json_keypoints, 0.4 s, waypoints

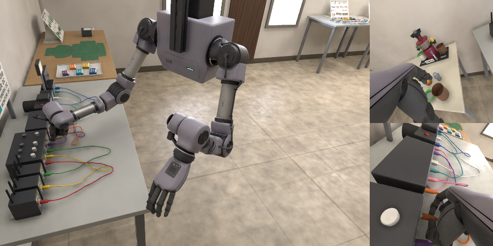R 502 -463 32, 36 3 -93, -70 -65 -29, 0, tips 15 39 108, 22 59 109, 5 46 62, -12 43 55, -28 40 50. L 521 322 263, 0 0 -100, -100 0 0, 96, tips 15 12 123, 26 -106 124, 5 -106 125, -16 -106 122, -40 -102 103. Base. Camera 906 663 897, -66 -49 -57, -63 77 6
{"right": {"points": [458.9, -466.7, 144.2, 508.6, -456.2, 35.0, 494.5, -469.1, 29.2], "thumb": [15.0, 38.8, 107.6], "index": [22.0, 58.9, 108.9], "middle": [5.0, 45.6, 62.1], "ring": [-11.8, 43.3, 55.5], "little": [-27.8, 40.4, 50.3]}, "left": {"points": [520.9, 321.7, 382.7, 462.9, 321.7, 262.7, 578.9, 321.8, 262.7], "thumb": [15.1, 12.0, 123.1], "index": [25.9, -105.5, 124.4], "middle": [5.0, -106.3, 125.3], "ring": [-16.1, -106.3, 121.7], "little": [-39.7, -102.1, 103.1]}, "base": [0.0, 0.0, 0.000]}

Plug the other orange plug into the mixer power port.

{"right": {"points": [462.4, -469.2, 145.5, 512.4, -458.7, 36.4, 498.3, -471.6, 30.6], "thumb": [17.7, 49.8, 102.6], "index": [21.0, 46.8, 101.8], "middle": [5.0, 45.7, 62.1], "ring": [-11.7, 43.4, 55.4], "little": [-27.6, 40.4, 50.3]}, "left": {"points": [521.3, 321.7, 382.8, 463.2, 321.6, 262.9, 579.2, 321.7, 262.8], "thumb": [15.0, 12.0, 123.1], "index": [25.9, -105.4, 124.4], "middle": [5.0, -106.2, 125.3], "little": [-39.7, -102.0, 103.2]}}
